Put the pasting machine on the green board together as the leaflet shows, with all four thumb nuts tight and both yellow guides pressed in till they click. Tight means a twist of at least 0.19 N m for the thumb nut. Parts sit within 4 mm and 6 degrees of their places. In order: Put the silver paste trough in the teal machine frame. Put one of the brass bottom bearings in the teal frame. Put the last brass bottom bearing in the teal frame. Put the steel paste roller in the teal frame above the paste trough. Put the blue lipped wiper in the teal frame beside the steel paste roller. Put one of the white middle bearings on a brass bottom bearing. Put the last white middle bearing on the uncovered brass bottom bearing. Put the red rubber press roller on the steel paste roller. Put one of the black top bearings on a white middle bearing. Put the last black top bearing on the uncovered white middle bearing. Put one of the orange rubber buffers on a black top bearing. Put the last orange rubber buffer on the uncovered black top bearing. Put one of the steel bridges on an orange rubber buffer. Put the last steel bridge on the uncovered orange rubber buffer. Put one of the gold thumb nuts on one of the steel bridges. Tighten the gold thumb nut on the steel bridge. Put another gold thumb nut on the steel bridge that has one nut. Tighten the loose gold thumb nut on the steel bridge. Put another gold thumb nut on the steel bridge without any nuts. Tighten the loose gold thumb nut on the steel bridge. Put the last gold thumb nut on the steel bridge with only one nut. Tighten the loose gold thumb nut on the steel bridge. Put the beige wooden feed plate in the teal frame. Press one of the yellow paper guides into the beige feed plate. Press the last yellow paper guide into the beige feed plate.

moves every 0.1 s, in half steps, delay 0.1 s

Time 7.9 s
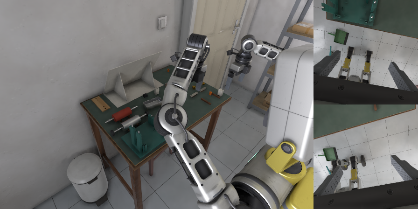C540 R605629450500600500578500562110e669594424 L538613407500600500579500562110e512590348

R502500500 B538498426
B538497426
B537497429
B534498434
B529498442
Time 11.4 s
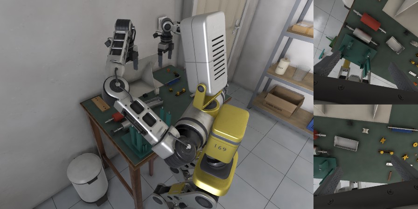C540 R515629507500600500549500587110e585594506 L469613442500600500550500587110e468590378

R493522491498488498464 L488512485e488500479
R486548480498472496500 L471524467e476498455
R477574469497458492500 L453536449e469496430
R472592463497446490500 L442546436e471492415
R468602460497440490500 L437552429e475492409
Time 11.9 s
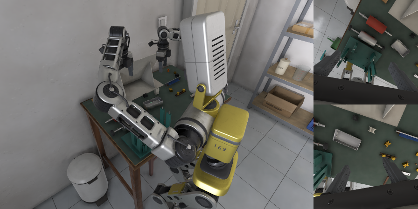C540 R512641502505600499528500596074e581595508 L462619434500600500550500587110e464590369

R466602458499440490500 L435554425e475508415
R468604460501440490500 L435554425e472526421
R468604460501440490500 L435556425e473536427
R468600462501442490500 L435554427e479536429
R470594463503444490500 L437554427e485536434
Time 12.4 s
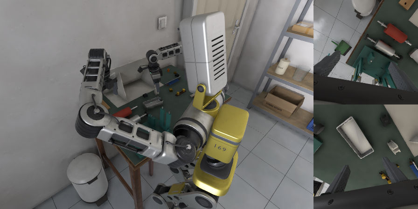C540 R503669492515599504471500596074e565600508 L444634414500600500550500587110e457594346

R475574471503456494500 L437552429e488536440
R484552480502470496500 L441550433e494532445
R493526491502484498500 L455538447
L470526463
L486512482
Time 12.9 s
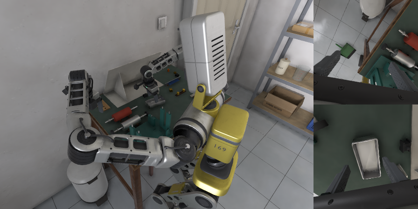C540 R498684486517598512443500582074e551605506 L430647397500600500550500587110e454603331

hold
L500500500
hold
R502500502
R511500511500502500500
R526500523500504500500
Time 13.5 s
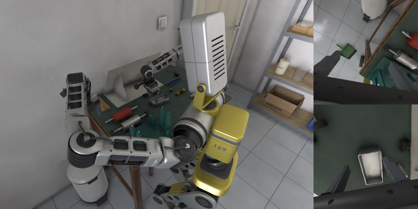C540 R498684486517598512444500583074e551605506 L429648395500600500550500587110e454604329

R539500534500506500500e550518523
R546500541500506500500e560524524
R540502536500504500500
R527500527500504500500
R515500514
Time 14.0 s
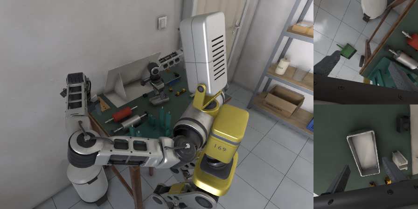C540 R508684495517598511448500585074e563609511 L429648395500600500550500587110e454604329

hold
R500500500
hold
R498502500
R494516497
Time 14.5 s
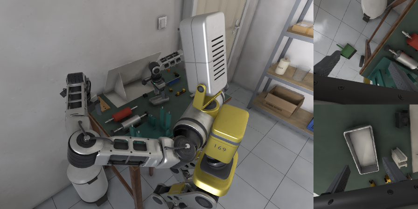C540 R509684496518598511448500586074e566609512 L429648395500600500550500587110e454604329

R491532493500498500500
R492536495
R496534498
R498532500
R500528500
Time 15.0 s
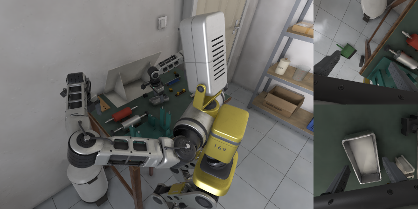C540 R508692495518598511448500585074e562612512 L429648395500600500550500587110e454604329

R500516500
hold
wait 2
R500500500500500500460
R500500500500500500460
R500500500500500500460
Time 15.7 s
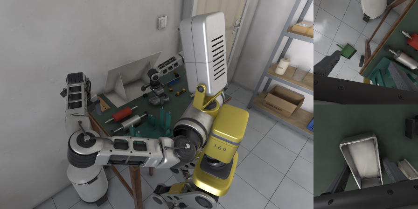C540 R508695495518598511448500585068e561614512 L429648395500600500550500587110e454604329

R500500500500500500490
R500500500500500500490
R500500500500500500490
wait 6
R500474500
R500450496
R495438469500498500500
R492436439500496500500
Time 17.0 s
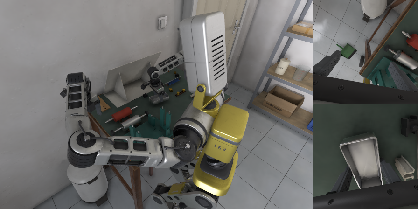C540 R508690495518598511448500585059e563612512 L429648396500600500550500587110e454604329

R489436416500494498500
R488436406500494498500
R488436402500494500500
R488436402498492500500e451454465
R488438402498492500500
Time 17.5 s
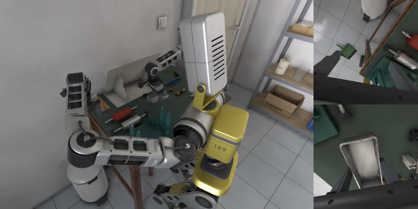C540 R505674476517598512444500583059e554603507 L429648395500600500550500587110e454604329

R486438402500494500500
R486438402500494500500
R486436402498494500500e452456441
R488436402498494500500e456456435
R488436402500492500500e457460431
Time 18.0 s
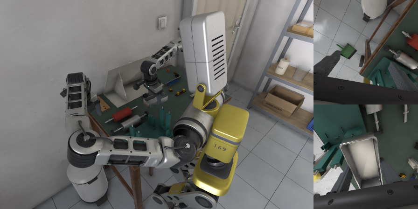C540 R502655447517598513438500579059e540591493 L429648395500600500550500587110e454604329

R488436402500492500500e459462427
R488444404500494500500e463468426
R488478406498494500500e459482427
R489518416498494500500e456500435
R491564447e460520462
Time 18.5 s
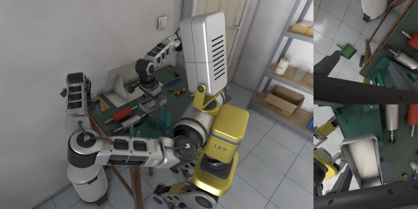C540 R499642421516598514433500574059e529582473 L429648395500600500550500587110e454604329

R496600477e463536486
R500618496e466544496
R500618500e466546496
R500614500e467548493
R500606502e469548489
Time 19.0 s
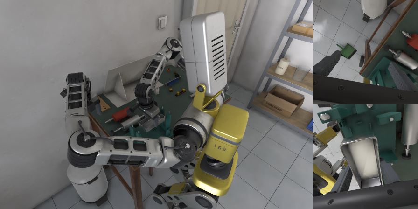C540 R498667413516598514432500573059e519591467 L429648395500600500550500587110e454604329

R502584502e477540492
R500556500e485528492
R500528500
R500508500
hold
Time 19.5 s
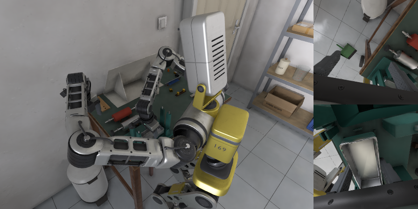C540 R498687413516598514432500573059e513600465 L429648395500600500550500587110e454604329

hold
R498508500
R496516498500498500500
R498518498
R500512500
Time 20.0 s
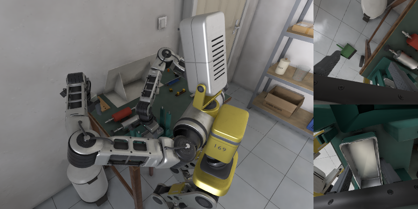C540 R498689413515598514431500573059e513601465 L429648395500600500550500587110e454604329

R500510500
R500508500
R500506500
hold
hold
R500500500500500500514
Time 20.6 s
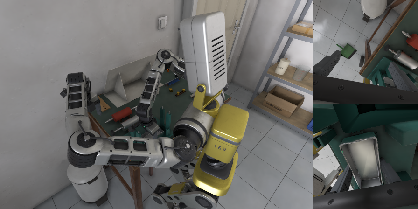C540 R498691413515598514432500573059e512603464 L429648395500600500550500587110e454604329

R500500500500500500511
hold
hold
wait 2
R500476500
R500450504
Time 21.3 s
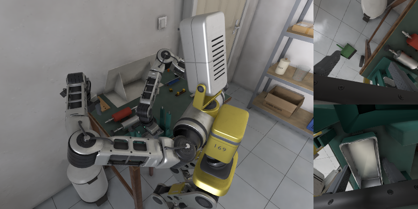C540 R498691413515598514431500573070e512603464 L429648395500600500550500587110e454604329

R497440528502494498500
R492444555504488496500e531468535
R490448577507484495500e536470544
R489452591507482493463e539478550
R487454601507480493500
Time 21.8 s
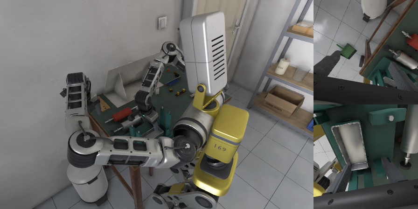C540 R496677423516597518426500567070e519595472 L429648395500600500550500587110e454604329

R485454609509478493500
R484454613511478495500
R484456613511478495500e548486541
R488456613511476493500e549484535
R494454614513476493500
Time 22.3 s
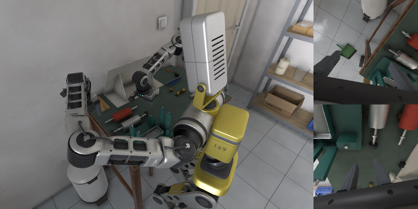C540 R493666450517595527415500553033e531592486 L429648395500600500550500587110e454604329

R500452613513474495500
R509450611513472495500
R519446609515472495500e567486531
R527444605517472496500e575484530
R540444599516470498500e585490531
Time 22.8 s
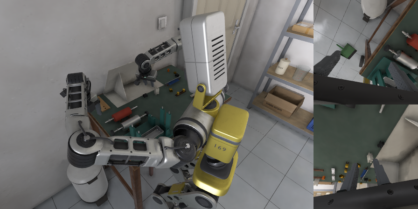C540 R493651483513590542404500529033e547589496 L429648396500600500550500587110e454604329

R551444592514470497500e595498532
R562444583514470497500e604508529
R570446578516470498500e612520526
R581462573516470500500e620538525
R583484569516470500500
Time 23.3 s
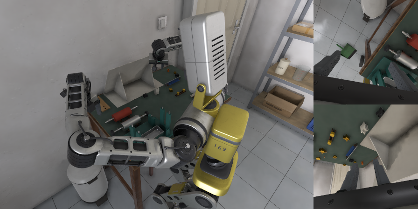C540 R506638505502584555400500504033e574590505 L429648395500600500550500587110e454604329

R576526562514474501500
R563568551512478501500
R544596537508484499500
R530608523506488499500
R519614514504492500500
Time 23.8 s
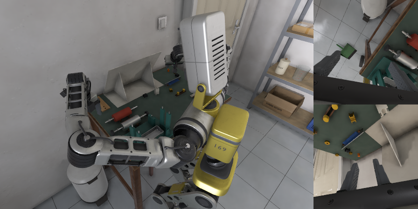C540 R526646523486576564402500478033e602614510 L429648396500600500550500587110e454604329

R515616510
R511616507502498500500
R506610505
R504586500e498516502 Le498500500
R502558500
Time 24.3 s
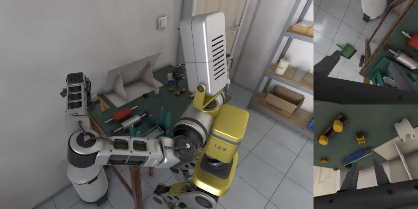C540 R530677526483574565403501474033e608626509 L429648395500600500550500587110e454604329

R502536500
R500514500
hold
hold
R500516502
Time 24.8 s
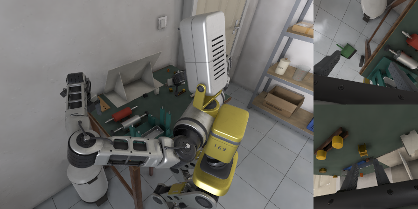C540 R530685526483574565403500474033e607628509 L429648395500600500550500587110e454604329

R500532504500504500500
R500538504
R500534504500504502500
R500530500
R500524500
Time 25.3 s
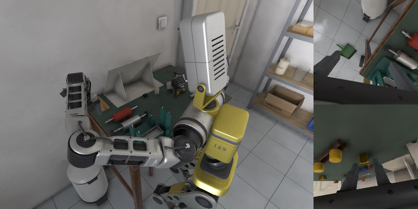C540 R530692527484574565403500477033e604628510 L429648395500600500550500587110e454604329

R500514500
hold
hold
hold
R500498500500500500467
hold
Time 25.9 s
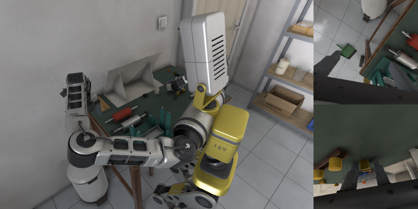C540 R530696527484574565403500477033e602628511 L429648395500600500550500587110e454604329

R500500500
hold
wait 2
R500478500
R500454496498504500500
R497444470498528500500
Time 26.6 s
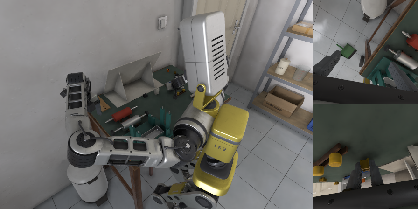C540 R530693526484574565403499477018e603628511 L429648396500600500550500587110e454604329

R494446441500552500500e401478528
R491450417502570498500
R494454403500582498500e338470513
R493454397500586498500e338452491
R491454394500588498500e358432473
